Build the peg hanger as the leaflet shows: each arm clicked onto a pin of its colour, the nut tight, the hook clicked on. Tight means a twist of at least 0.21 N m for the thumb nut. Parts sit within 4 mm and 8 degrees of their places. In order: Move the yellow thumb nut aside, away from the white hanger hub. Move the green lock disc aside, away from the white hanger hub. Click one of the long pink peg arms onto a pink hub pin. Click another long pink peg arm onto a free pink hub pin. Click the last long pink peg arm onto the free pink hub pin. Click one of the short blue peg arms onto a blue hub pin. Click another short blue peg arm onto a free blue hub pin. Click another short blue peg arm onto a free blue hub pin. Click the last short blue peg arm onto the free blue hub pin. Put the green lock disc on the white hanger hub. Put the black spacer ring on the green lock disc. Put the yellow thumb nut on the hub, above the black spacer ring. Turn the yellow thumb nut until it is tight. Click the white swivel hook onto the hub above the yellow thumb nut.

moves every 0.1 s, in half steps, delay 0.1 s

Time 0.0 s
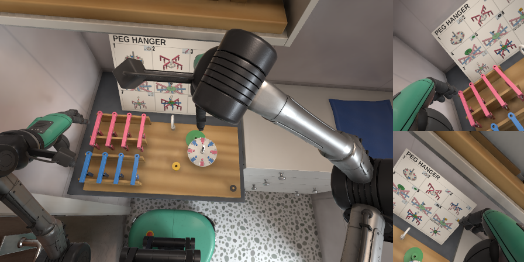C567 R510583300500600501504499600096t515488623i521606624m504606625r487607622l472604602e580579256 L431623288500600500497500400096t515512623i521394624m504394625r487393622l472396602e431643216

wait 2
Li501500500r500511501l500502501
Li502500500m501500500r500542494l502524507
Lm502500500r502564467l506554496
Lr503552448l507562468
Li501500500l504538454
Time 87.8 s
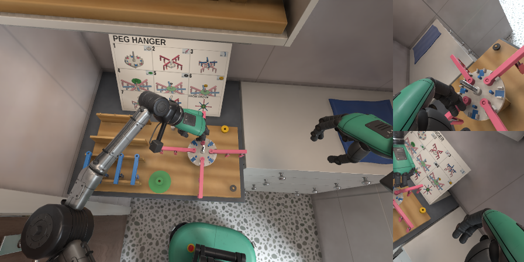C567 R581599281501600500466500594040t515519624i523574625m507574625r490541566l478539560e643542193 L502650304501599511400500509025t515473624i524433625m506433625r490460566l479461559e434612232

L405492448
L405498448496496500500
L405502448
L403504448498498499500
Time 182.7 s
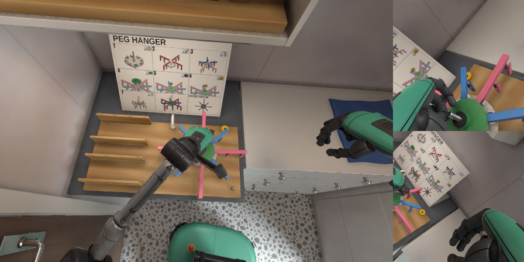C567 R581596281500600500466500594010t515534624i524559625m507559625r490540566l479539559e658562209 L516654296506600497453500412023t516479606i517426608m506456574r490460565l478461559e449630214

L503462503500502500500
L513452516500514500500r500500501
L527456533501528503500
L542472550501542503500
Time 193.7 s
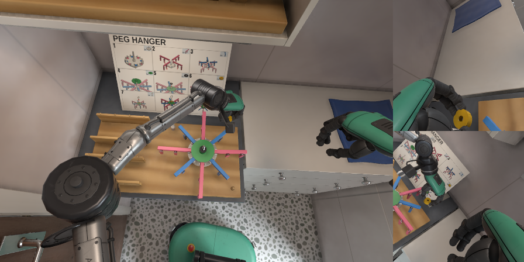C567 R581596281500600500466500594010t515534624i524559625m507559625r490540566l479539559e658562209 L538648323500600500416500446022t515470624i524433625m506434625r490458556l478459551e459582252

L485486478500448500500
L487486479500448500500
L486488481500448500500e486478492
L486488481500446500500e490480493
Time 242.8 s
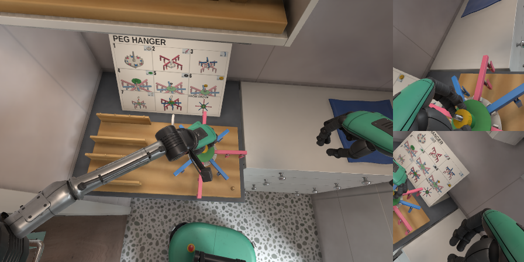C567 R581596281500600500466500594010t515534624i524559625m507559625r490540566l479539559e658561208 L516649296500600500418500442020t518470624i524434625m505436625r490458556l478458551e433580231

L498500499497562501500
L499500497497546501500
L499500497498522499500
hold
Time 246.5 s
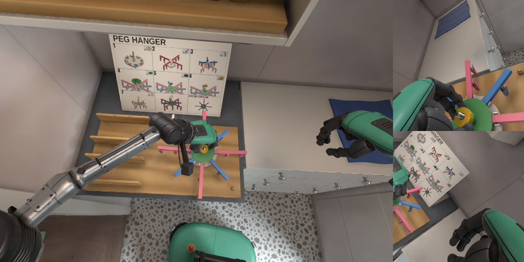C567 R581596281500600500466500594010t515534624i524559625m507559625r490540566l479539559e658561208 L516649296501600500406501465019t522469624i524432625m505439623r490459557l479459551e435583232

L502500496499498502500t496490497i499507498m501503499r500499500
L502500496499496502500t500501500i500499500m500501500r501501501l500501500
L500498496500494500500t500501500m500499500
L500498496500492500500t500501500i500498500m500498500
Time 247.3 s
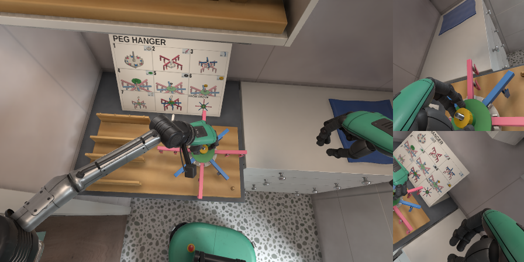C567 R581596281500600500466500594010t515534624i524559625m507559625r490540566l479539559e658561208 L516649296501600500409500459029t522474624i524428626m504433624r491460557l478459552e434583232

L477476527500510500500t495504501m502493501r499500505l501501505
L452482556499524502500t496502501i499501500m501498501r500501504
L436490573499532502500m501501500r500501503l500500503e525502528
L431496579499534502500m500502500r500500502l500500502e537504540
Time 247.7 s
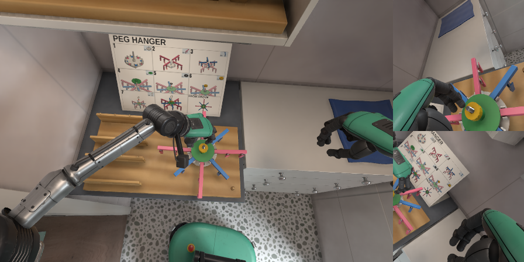C567 R581596281500600500466500594010t515534624i524559625m507559625r490540566l479539559e658561208 L509644304500600500405500469038t516479625i524427626m506426625r490460563l479461557e437583235

L431502579500534500500r500500502l500500502
L432508578500534500500r500500502
L440514568499530502500r500500502
L453520554499524502500l501500501
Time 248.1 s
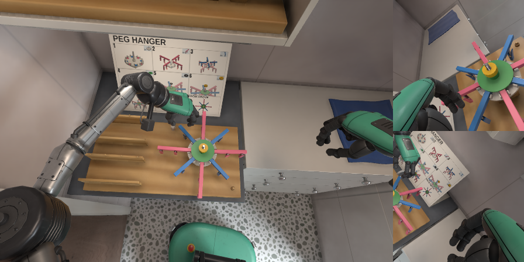C567 R581596281500600500466500594010t515534624i524559625m507559625r490540566l479539559e658561208 L495645320501600500400501494037t516480625i523427626m506427625r490460565l478461559e449586245

L471522531501514503500
L489520511501506503500
L496514500
hold
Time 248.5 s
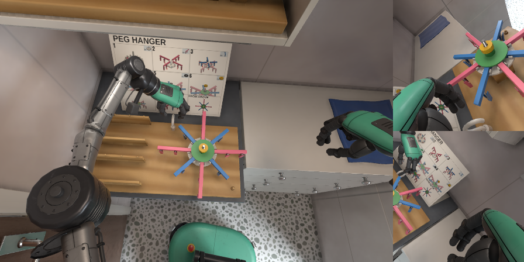C567 R581596281500600500466500594010t515534624i524559625m507559625r490540566l479539559e658561208 L490650326501600499400501504037t516480625i523427626m506427625r490460566l479461560e457588250

hold
hold
L499510508496500500500t499497500i500502500m500502500
L498522510489500500500t499493500i500505500m500505500
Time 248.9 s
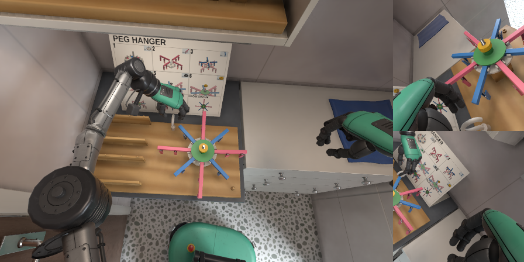C567 R581596281500600500466500594010t515534624i524559625m507559625r490540566l479539559e658561208 L490650326500600499400500503037t515480625i523427626m506427625r490460566l479461560e460589251

L501526507491500501500i500505500
L501524503t500494500i500505500m500505500
L498514499t501496499i500502500m500502500
Lt501487496i500506498m500506498r500499498l500500498
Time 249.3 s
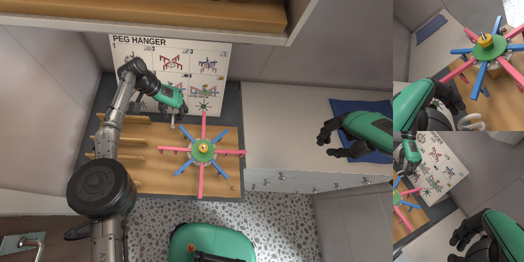C567 R581596281500600500466500594010t515534624i524559625m507559625r490540566l479539559e658561208 L490656327500600494400501503024t515472625i523433626m506433625r490460566l479461560e468592254

Lt500497499i500502500m500501500r500499500l500501500
Lt501492498i500505499m500504499r500499498l500500499
Lt500505502i500499501m500500501r500500501l500500501
Lt500501502i500504501m500504501
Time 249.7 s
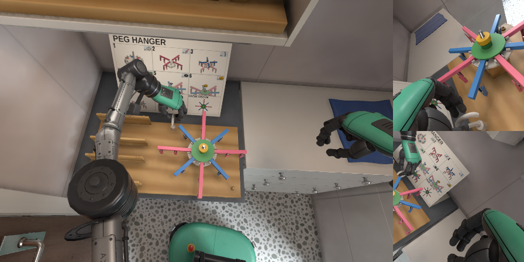C567 R581596281500600500466500594010t515534624i524559625m507559625r490540566l479539559e658561208 L490656327500600494400500503012t516464623i523437625m506436624r490459565l479461559e468591254

Lt499501502i500503501
Lt500497500i500505500m500505500
Lt500495500i500505500m500505500
Lt500493498i500505499m500503499r500500499l500500499
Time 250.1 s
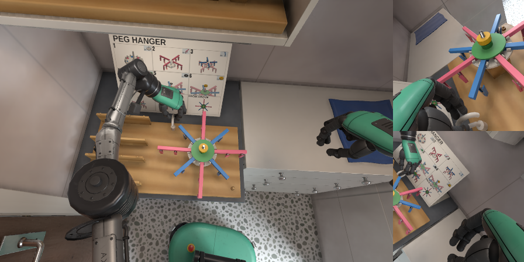C567 R581596281500600500466500594010t515534624i524559625m507559625r490540566l479539559e658561208 L490656327500600494400500503009t515465625i523441626m506441625r490460566l479461560e468591254

Lt500499500i500503500m500502500r500501500l500501500
Lt500495499i500504499m500503499r500500499
Lt501489496i499506497m500506497r500500497l500500498
Lt502483494i498508497m500508496l501499497
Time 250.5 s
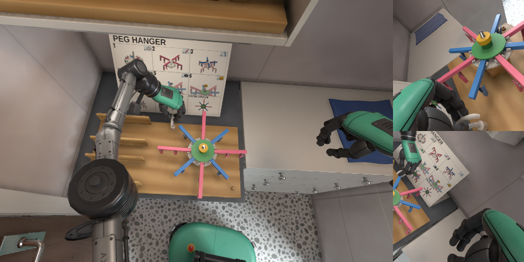C567 R581596281500600500466500594010t515534624i524559625m507559625r490540566l479539559e658561208 L490656327500600495400500503005t515463625i524444626m506443625r490460566l478462559e468591254

Lt502487495i499506498m500506497r500500497
Lt501488496r500500497l501499497
Lt501489496m499505498
Lr500500497l500500498
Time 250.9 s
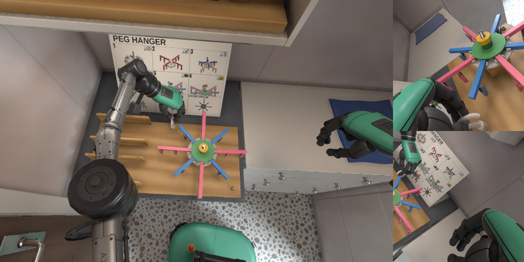C567 R581596281500600500466500594010t515534624i524559625m507559625r490540566l479539559e658561208 L490656327500600495400500503003t515462624i524444626m507444625r490460562l479460555e468591254

Lt501490497i498505498r500500497l500500498
Lt501491497m500504498l500500498
Lr500499497l500499498
Ll500499498
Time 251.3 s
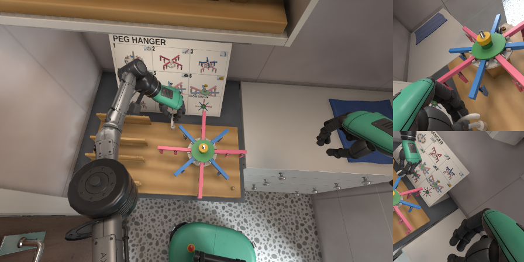C567 R581596281500600500466500594010t515534624i524559625m507559625r490540566l479539559e658561208 L490656327500600494400500503004t515463624i523444625m507444625r490460558l479460553e468591254

hold
L500496500t501490497r499499499l500499499
L500492500
L500474500
L502456496r500498499
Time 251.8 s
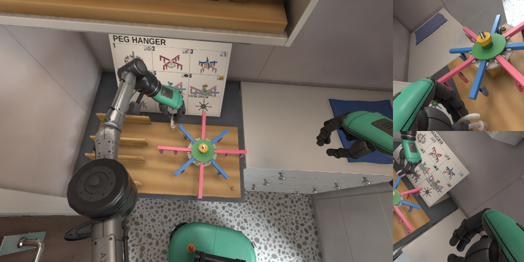C567 R581596281500600500466500594010t515534624i524559625m507559625r490540566l479539559e658561208 L490655327500600494400500503004t515463624i523444625m507444625r490458556l478458551e467590253

L510444481e437468480
L518438464
L528442440
L539446423
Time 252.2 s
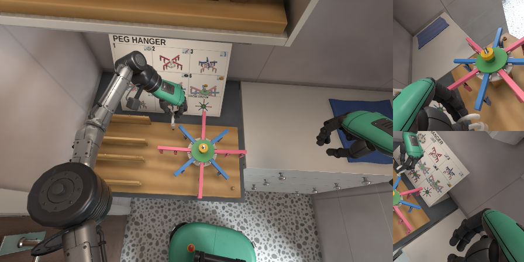C567 R581596281500600500466500594010t515534624i524559625m507559625r490540566l479539559e658561208 L492643322500600495400500503004t515462624i523444625m507443625r490457556l478458551e451584247

L548448414
L551448415499498497500
L561444428
L571442446e488476488
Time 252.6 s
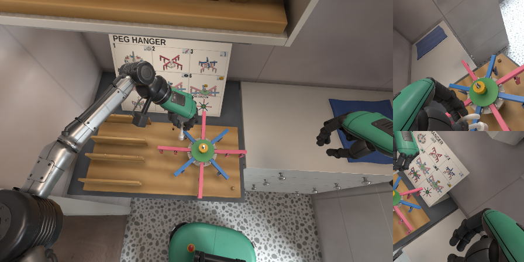C567 R581596281500600500466500594010t515534624i524559625m507559625r490540566l479539559e658561208 L502631304500600495400500503004t515462624i523444625m507443625r490457556l478458551e439580237

L577444468e511476511
L578452490e527484524
L556478500e527494524
L525502502
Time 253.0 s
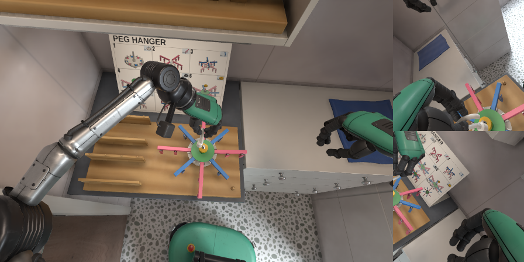C567 R581596281500600500466500594010t515534624i524559625m507559625r490540566l479539559e658561208 L518620298500600494400500503004t515462624i523444625m507443625r490457556l478458551e443576241

L503512499
L498506499
hold
hold
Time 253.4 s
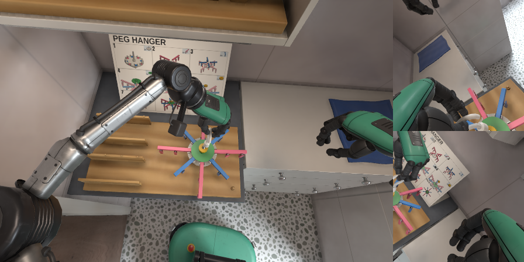C567 R581596281500600500466500594010t515534624i524559625m507559625r490540566l479539559e658561208 L520622299500600494400500503004t515462624i523444625m507443625r490457556l478458551e443577241

L497500497505500498500
L493502491511498496500
L489502489511498496500
L489500489511498496500
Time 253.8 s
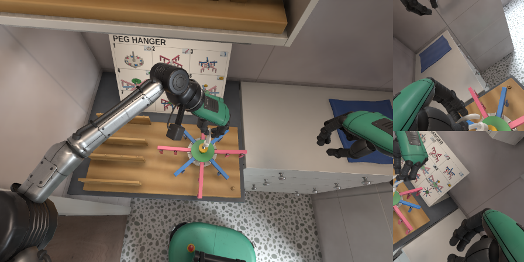C567 R581596281500600500466500594010t515534624i524559625m507559625r490540566l479539559e658561208 L519622298502600499400502502004t515462624i523444625m507443625r490457556l478458551e440577238

L489500489511498496500
L491502490509498495500
L496502494505500498500t502491497i500504499m499504499
L499500497503500499500
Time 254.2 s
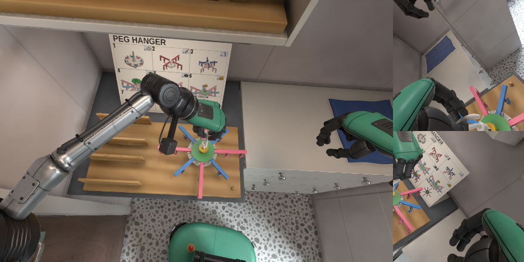C567 R581596281500600500466500594010t515534624i524559625m507559625r490540566l479539559e658561208 L517623296505600506400505501004t515462624i523444625m507443625r490457556l478458551e436578234

hold
hold
L502500501t501493498m500504498
Lt501494498r500500501
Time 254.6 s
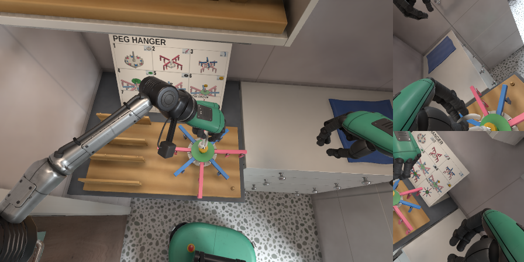C567 R581596281500600500466500594010t515534624i524559625m507559625r490540566l479539559e658561208 L517623296505600507400505501004t516462624i524443626m506443626r490457556l478458551e436578234

L503500499m500503498l501500501
L503500499m500503499r500501501
Lr500501501
Lt501492498
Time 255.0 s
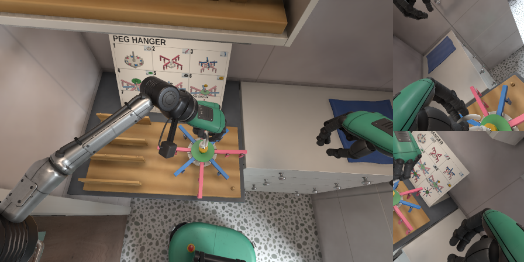C567 R581596281500600500466500594010t515534624i524559625m507559625r490540566l479539559e658561208 L518623296505600507400505501004t516462624i524444626m506443625r490457557l479458552e436578234

Lm499504498
Lt501493498
Lt501494498m500503498
L500498500500500496500t501495499i499503499m500502499l500501501
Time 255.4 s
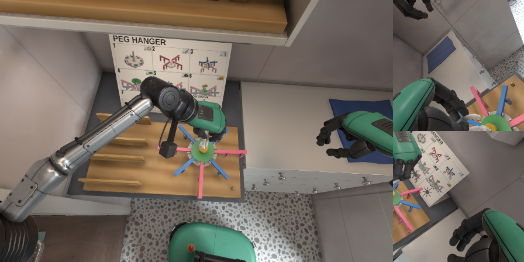C567 R581596281500600500466500594010t515534624i524559625m507559625r490540566l479539559e658561208 L518623296505600507400505501004t516462624i524444626m506443625r490458557l479458552e436578234

L500498500501500492500t501496499r500500501
L500500500502500490500t501495499r500500502
L500500500502502490500l500500501
Lt501496499
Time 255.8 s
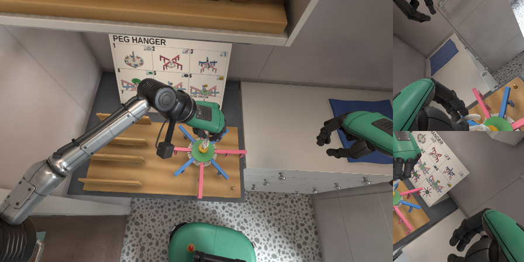C567 R581596281500600500466500594010t515534624i524559625m507559625r490540566l479539559e658561208 L518623296511599508401510501004t516463624i524444626m506443625r490458559l478459553e435579233

Lr500501501l501500501
Lt501497499i499502499m500501500r500501501l501501502
Lr500501502
Lt500497499
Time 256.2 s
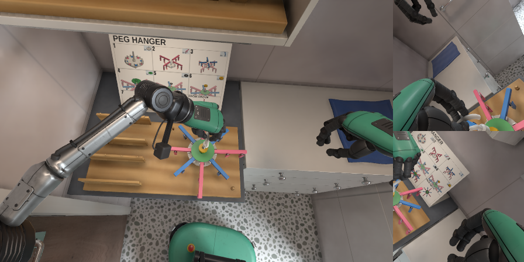C567 R581596281500600500466500594010t515534624i524559625m507559625r490540566l479539559e658561208 L518623296512599508401512502005t516463625i524443626m506443626r490459560l479460555e434579232

L498500499m500502499l500500501
L496500498t501495498i500503499m500503498
L496500498t501494498r500500499l500500499
L496500498t501493498i500504499l500499499
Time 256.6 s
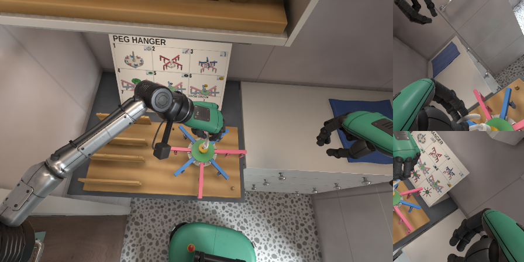C567 R581596281500600500466500594010t515534624i524559625m507559625r490540566l479539559e658561208 L517623296512599508401512502005t516463624i524443626m506443625r490459561l479460556e434579232

L496500498t501490497i499506498m500504498r500499498l500499498
Lt501488496i498507498m500506498r500499497l500499498
Ll500499498
Lt501489497r500499497l500499498
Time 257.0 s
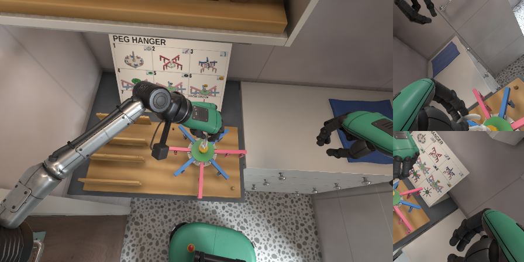C567 R581596281500600500466500594010t515534624i524559625m507559625r490540566l479539559e658561208 L517623296512599508401512502003t516462624i524444626m507443625r490458559l478459553e434579232

Lt501491497i499506498m499505498l500499498
Lt501492498i499505498m499504498
Lt501495499i500503499m499502499
Lt501496499r499500501l501501501
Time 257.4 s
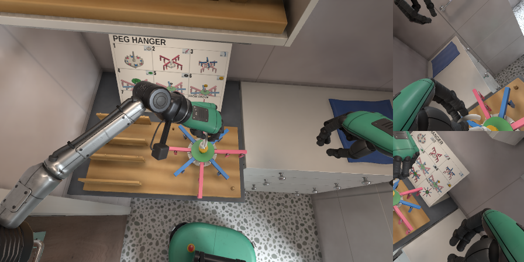C567 R581596281500600500466500594010t515534624i524559625m507559625r490540566l479539559e658561208 L517623296512599508401512502004t516462624i524444626m506444625r490457556l478458551e434579232

L503500499t501497499i500502499m500501499r500501503l501501503
L506500501t500497499r500501504l501502503
L506500501t500498499i499501499r500501504l500501503
L504500502t500496499i499502500l500501502
